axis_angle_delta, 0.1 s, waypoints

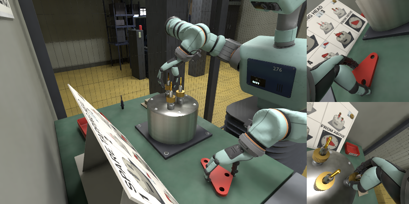R 519 -148 189, -1 1 -100, 81 -59 -2, 22, tips 14 22 104, 18 56 106, 4 58 105. L 528 161 16, -1 -3 -100, -94 34 0, 64, tips 13 -3 105, 18 -79 105, 3 -79 105. Base. Camera 848 387 429, -39 -81 -44, -89 45 -3

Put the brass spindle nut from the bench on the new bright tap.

right position: -0.3 -0.1 0.0; rotation: -0.03 0.00 -1.00 12.7; gripper: 0.9; thumb: 0.0 1.6 -0.4; index: -0.1 -1.3 -0.3; middle: 0.0 -0.8 -0.3
left position: -0.1 0.0 0.1; rotation: -0.33 -0.93 -0.15 0.1; gripper: 4.8; thumb: 0.2 -3.3 -0.5; index: 0.0 2.1 0.0; middle: -0.1 1.1 -0.1
base: 0.0 0.0 0.0
